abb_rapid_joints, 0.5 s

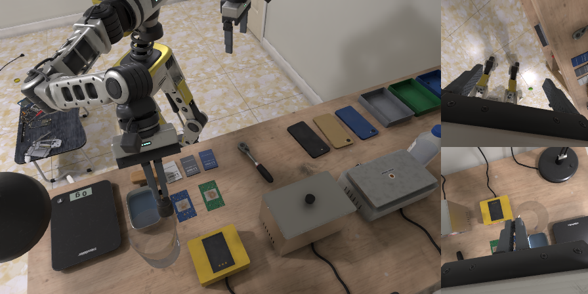R joints 91 79 -68 80 -117 92 -139, 456 -611 248, 33 -39 -86, -73 -68 3, 6. L joints 119 3 -97 81 -61 89 -104, 400 -58 246, 0 0 -100, 0 -100 0, 110. Torso joints 433. Camera 685 -815 732, -26 56 -78, 92 39 -3
T_ROB_R: MoveAbsJ [91.4,79.4,-67.9,80.3,-116.8,92.3,-138.8], vmax, fine, tool0;
T_ROB_R: g_MoveTo 5.7;
T_ROB_L: MoveAbsJ [118.7,2.9,-97.3,80.8,-60.8,89.3,-103.9], vmax, fine, tool0;
T_ROB_L: g_MoveTo 110.0;
Set_torso [432.7];

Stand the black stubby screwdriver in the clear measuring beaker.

T_ROB_R: MoveAbsJ [90.2,82.1,-67.2,75.6,-119.7,86.9,-139.1], vmax, fine, tool0;
T_ROB_R: g_MoveTo 5.5;
